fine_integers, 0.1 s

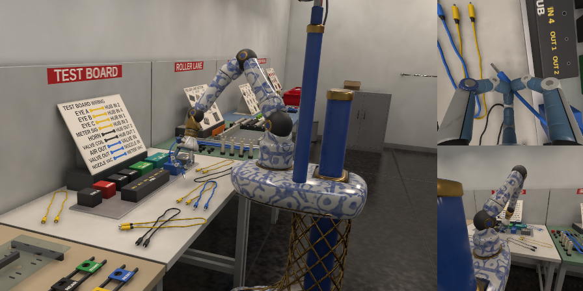R 453 49 71, 5 39 -92, 79 -58 -20, 3, tips 0 -8 128, 9 3 132, -10 2 132. Base. Camera -202 1513 597, 31 -92 -25, -94 -33 5
45281,4894,7108,-25062,-12173,-3176,287,0,-795,12816,947,346,13203,-996,250,13240,0,0,0

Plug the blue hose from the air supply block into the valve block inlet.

45306,4909,7044,-25054,-12177,-3172,0,0,-429,12702,-271,-175,12312,350,-175,12251,-1,2,1
